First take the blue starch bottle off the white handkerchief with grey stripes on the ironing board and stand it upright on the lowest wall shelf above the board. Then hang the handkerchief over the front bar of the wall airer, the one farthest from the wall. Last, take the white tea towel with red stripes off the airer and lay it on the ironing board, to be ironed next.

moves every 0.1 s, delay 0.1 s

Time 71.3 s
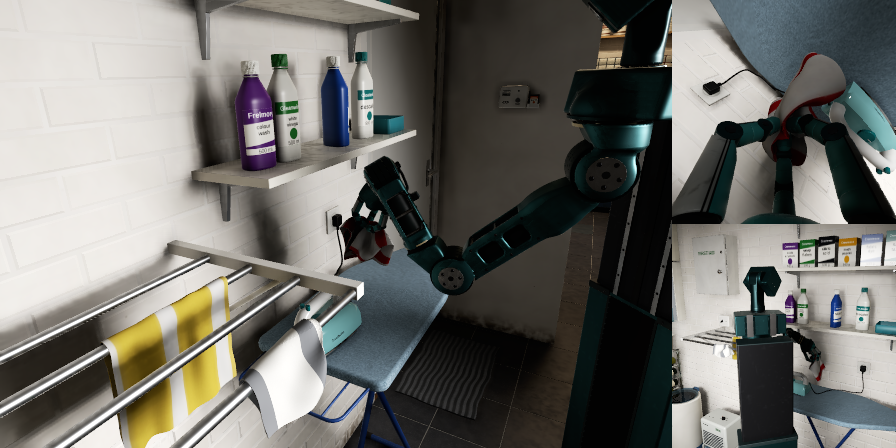C519 R515598521476585547452532418004t500488650i510506650m493504650e559605464

R497552511495508504500
R498552511495506504500
R504549514497504503500
R510546519
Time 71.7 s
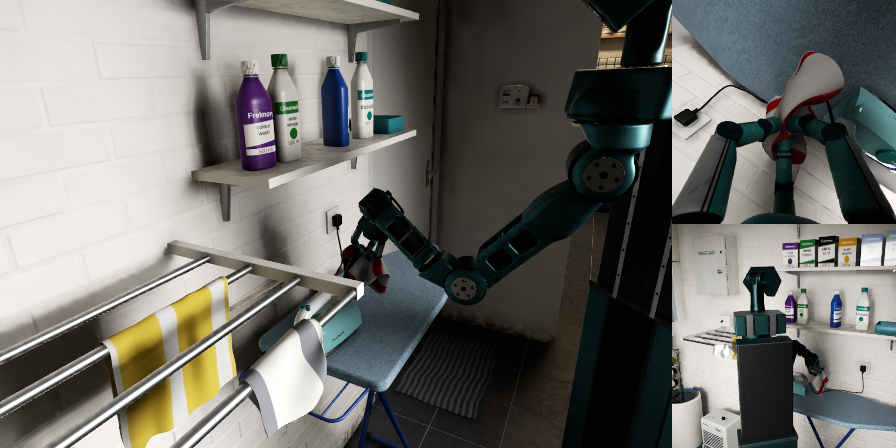C519 R515621527476587544442523422004t500488650i510506650m493504650e567611465

R513538523
R514531524
R514526525
R515524526
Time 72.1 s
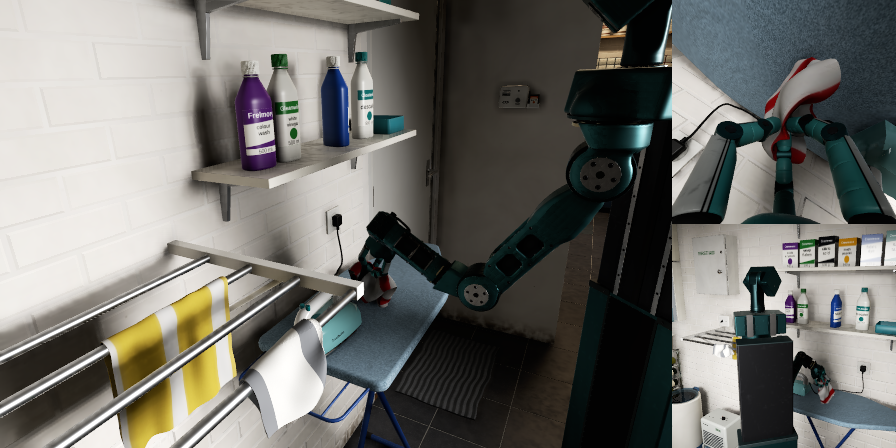C519 R521639538476587543441523422004t500488650i510506650m493504650e577617467

R515523527
R515522527500500500500
R515519526
R515517525
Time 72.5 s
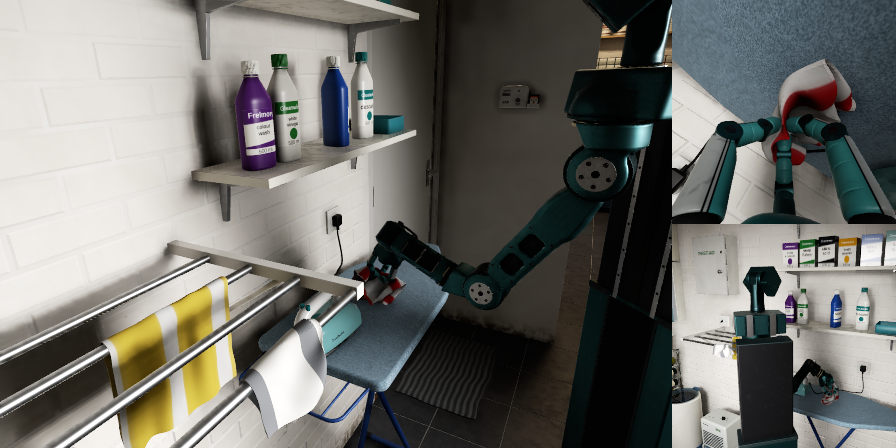C519 R527647549476587543442522422004t500488650i510506650m493504650e581618470

R514516524
R513515524
R512513522
R511510518
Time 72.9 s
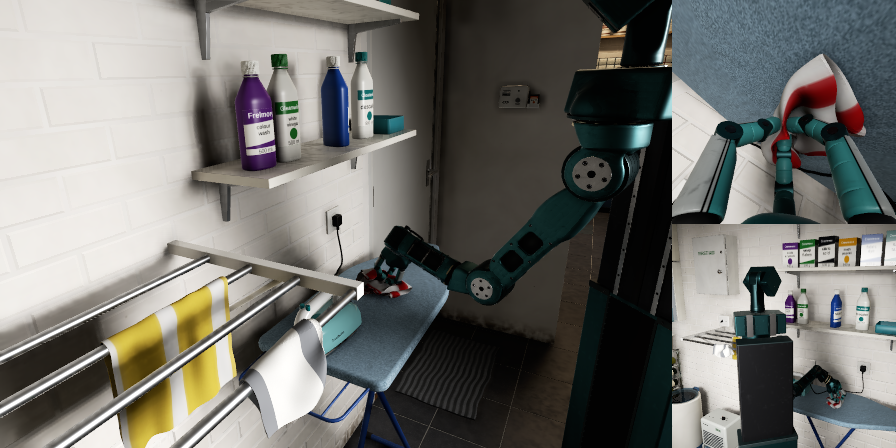C519 R534654559475587543442522422004t500488650i510506650m493504650e584618474

R507506510
hold
hold
hold
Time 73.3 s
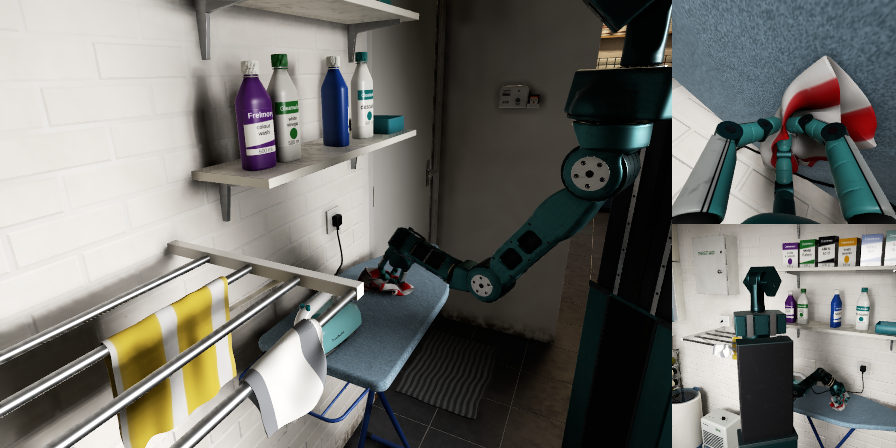C519 R536657563475587543442522422004t500487650i510506650m493504650e585617477

hold
Rt500509495i485491491m513493491
Rt500499499i497498497m501499498
Rt500488501i510506501m488507501
Rt500485502i515509502m483510503
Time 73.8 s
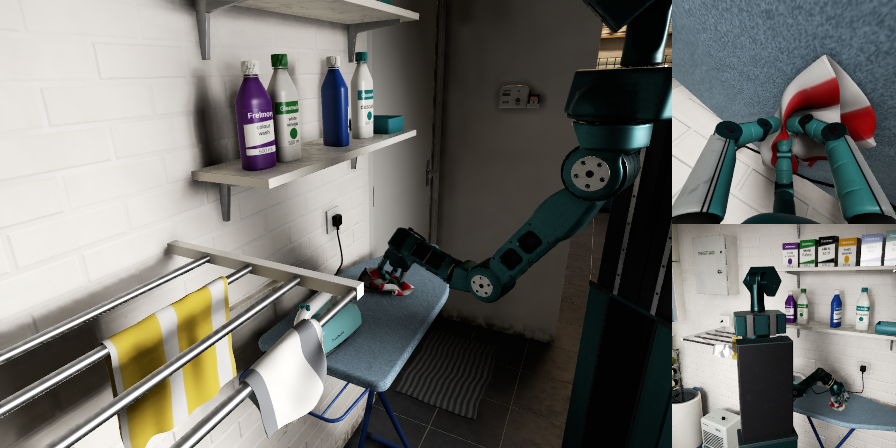C519 R536657563475587543442522422006t500486650i510506650m492504650e585617476

Rt500485502i517510503m481511503
Rt500493501i510506502m489506502
Ri503502501m496502501
Rt500501500i501500500
